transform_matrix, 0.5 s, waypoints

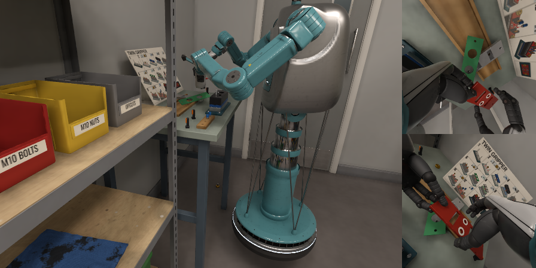R 454 -174 983, 0 0 -100, 100 -1 0, 69, tips 15 5 124, 25 89 126, 6 89 125. L 456 -94 979, -1 -99 -11, 0 -11 99, 0, tips 16 -40 124, 21 -54 126, 3 -51 124. Base. Camera 289 1226 1210, 11 -92 -37, -99 -13 3
right matrix: 0.010 1.000 0.003 0.454 1.000 -0.010 -0.002 -0.174 -0.002 0.003 -1.000 0.983; gripper: 0.069; thumb: 0.015 0.005 0.124; index: 0.025 0.089 0.126; middle: 0.006 0.089 0.125
left matrix: 1.000 -0.002 -0.014 0.456 -0.014 -0.105 -0.994 -0.094 0.000 0.994 -0.105 0.979; gripper: 0.000; thumb: 0.016 -0.040 0.124; index: 0.021 -0.054 0.126; middle: 0.003 -0.051 0.124
base: 0.000 0.000 0.000

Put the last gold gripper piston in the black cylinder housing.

right matrix: 0.010 1.000 0.003 0.454 1.000 -0.010 -0.002 -0.174 -0.002 0.003 -1.000 1.000; gripper: 0.070; index: 0.024 0.089 0.126
left matrix: 1.000 -0.002 -0.014 0.456 -0.014 -0.102 -0.995 -0.094 0.000 0.995 -0.102 0.980; thumb: 0.018 -0.062 0.113; index: 0.020 -0.040 0.119; middle: 0.006 -0.044 0.120
